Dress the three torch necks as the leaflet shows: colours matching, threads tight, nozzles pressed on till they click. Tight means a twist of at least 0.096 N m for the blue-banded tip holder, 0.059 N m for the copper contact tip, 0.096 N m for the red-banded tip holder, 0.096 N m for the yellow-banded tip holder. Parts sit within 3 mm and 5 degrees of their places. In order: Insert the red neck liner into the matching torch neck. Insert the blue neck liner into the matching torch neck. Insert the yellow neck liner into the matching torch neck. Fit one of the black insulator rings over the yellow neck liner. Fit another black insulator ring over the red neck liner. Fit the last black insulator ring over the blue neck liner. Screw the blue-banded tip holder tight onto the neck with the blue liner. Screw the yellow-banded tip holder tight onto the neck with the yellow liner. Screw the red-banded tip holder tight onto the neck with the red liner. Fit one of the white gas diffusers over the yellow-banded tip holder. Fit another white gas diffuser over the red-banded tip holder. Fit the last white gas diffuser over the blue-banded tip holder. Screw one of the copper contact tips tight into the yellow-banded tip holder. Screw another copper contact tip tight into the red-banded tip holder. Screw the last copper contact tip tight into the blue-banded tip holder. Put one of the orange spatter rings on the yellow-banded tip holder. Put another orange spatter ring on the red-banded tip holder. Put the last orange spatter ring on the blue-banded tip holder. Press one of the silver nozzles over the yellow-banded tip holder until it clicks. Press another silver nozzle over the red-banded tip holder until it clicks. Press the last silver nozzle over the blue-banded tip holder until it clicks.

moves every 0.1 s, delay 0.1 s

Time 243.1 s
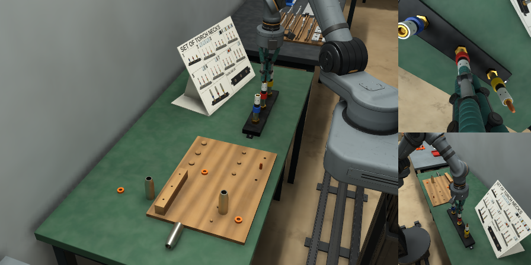C535 R569681602500600499426500567008e586569561

R500502500499557500500
R500502500500558500500
R500502500500558500500
R500502500500558500500
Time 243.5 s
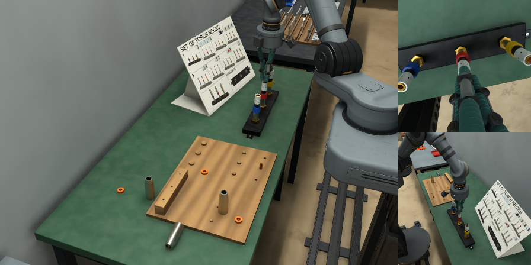C535 R569681602500600499503501600008e584569560

R500502500500558500500
R500502500500558500500
R500502500500558500500
R500502500500558500500
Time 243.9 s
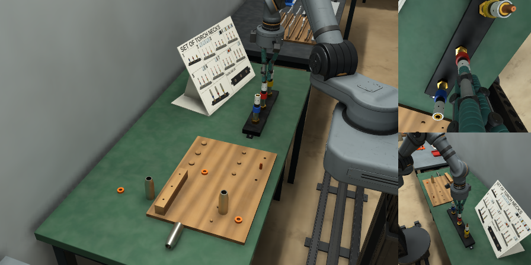C535 R569681602500600499579501561008e582570559

R500502500500558500500
R500502500500558500500
R500502500500557500500
R500502500500558500500
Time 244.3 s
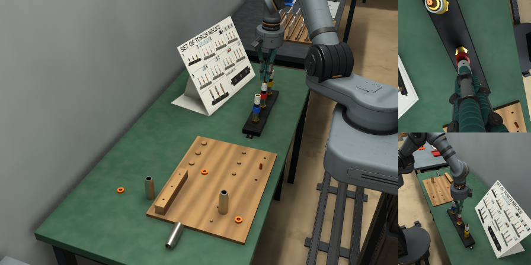C535 R569681602500600499598500479008e581571557

R500502500500558500500
R500502500501558500500
R500502500501558500500
R500502500500558500500
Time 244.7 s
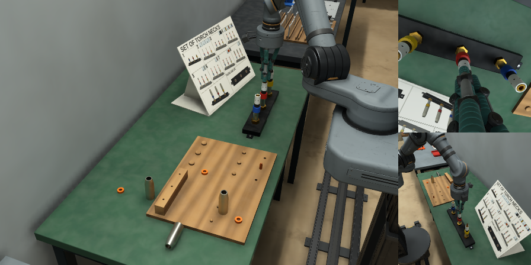C535 R569681602500600500547500412009e579572556

R500502500500558500500
R500502500500558500500
R500502500500558500500
R501502500500558500500
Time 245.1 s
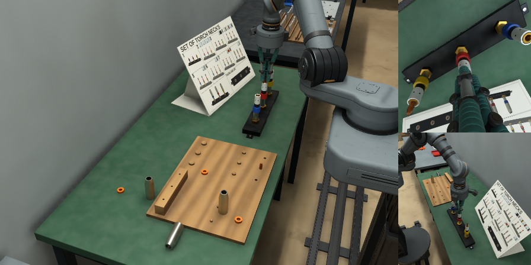C535 R569681602500600500462500408009e578574554

R501502500500557500500
R501502500500554500510
R500502500500534499507
hold
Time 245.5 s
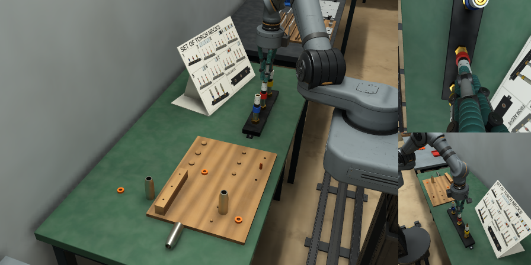C535 R569682602501600499410500456014e577576553

R500500500500502500500
R500499500500496500500
R500499500500475500500
R500500500500454500500
